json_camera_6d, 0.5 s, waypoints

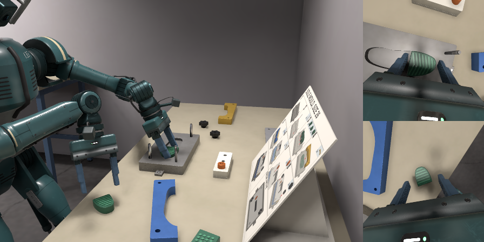R -207 161 838, 17 98 0, -89 16 -43, 72. L -37 93 1080, 43 88 19, -24 32 -92, 76. Base. Camera 484, -2 -95 -33
{"right": {"position": [-0.207, 0.161, 0.838], "rotation": [0.421, -0.072, -0.904, -0.890, 0.159, -0.427], "gripper": 0.072}, "left": {"position": [-0.037, 0.093, 1.080], "rotation": [0.870, -0.346, -0.351, -0.244, 0.317, -0.916], "gripper": 0.076}, "base": [0.000, 0.000, 0.000]}

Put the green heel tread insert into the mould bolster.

{"right": {"position": [-0.204, 0.187, 0.846], "rotation": [0.466, -0.073, -0.882, -0.864, 0.177, -0.472], "gripper": 0.072}, "left": {"position": [-0.041, 0.060, 1.076], "rotation": [0.870, -0.346, -0.352, -0.243, 0.319, -0.916], "gripper": 0.076}, "base": [0.000, 0.000, 0.000]}
